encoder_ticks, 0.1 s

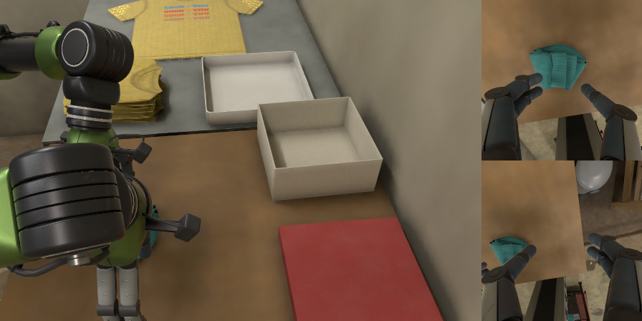R joints 11 -4 117 43 -110 103, 433 -218 164, 0 0 -100, -13 -99 0, 79, tips 0 -49 146, 12 48 147, -12 47 147. L joints -31 -3 107 38 -94 107, 371 -27 108, 1 2 -100, -34 -94 -3, 59, tips 0 39 145, 12 -37 146, -12 -37 146. Torso joints 722. Base. Camera 527 -525 636, 8 73 -68, 99 -11 -1
2175,2007,3381,2537,799,3217,79,0,-49,146,12,48,147,-12,47,147,1691,2012,3269,2475,980,3269,59,0,39,145,12,-37,146,-12,-37,146,722,0,0,2048

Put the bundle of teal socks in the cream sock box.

2174,2007,3381,2537,799,3217,80,0,-50,146,12,48,147,-12,48,147,1709,2008,3281,2488,973,3271,68,0,42,145,12,-41,146,-12,-41,146,722,0,0,2048
